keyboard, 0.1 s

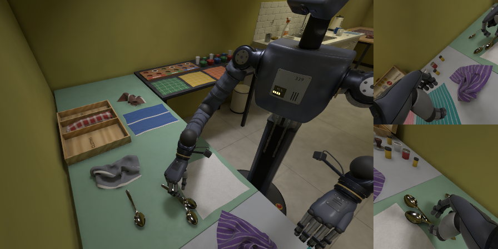R -15 676 429, 10 98 -16, -61 -6 -79, 22, tips 15 29 124, 24 65 126, 6 65 125, -10 40 66, -21 39 59. L 352 544 231, -12 99 -12, 84 16 52, 60, tips 15 -10 124, 21 -84 126, 4 -84 125, -12 -84 121, -27 -87 109. Base. Camera 732, 1 61 79, 100 -2 0

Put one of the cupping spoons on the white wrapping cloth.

R> a1 f2 w1
